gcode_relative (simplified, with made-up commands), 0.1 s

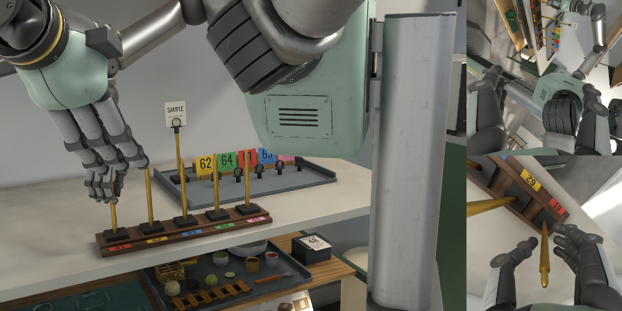R 552 -120 136, 0 0 -100, 3 100 0, 25, tips 0 -20 145, 23 22 146, 0 23 146, -23 22 146. L 206 367 450, 11 -88 -47, 24 -44 87, 126, tips 0 76 145, 23 -74 147, 0 -74 147, -23 -74 147. Base. Camera -89 827 527, 32 -91 -27, -95 -32 -3

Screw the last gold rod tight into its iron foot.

T1 G91 G1 X0.0 Y0.0 Z0.0 A0.0 B0.0 C11.2 S25.2
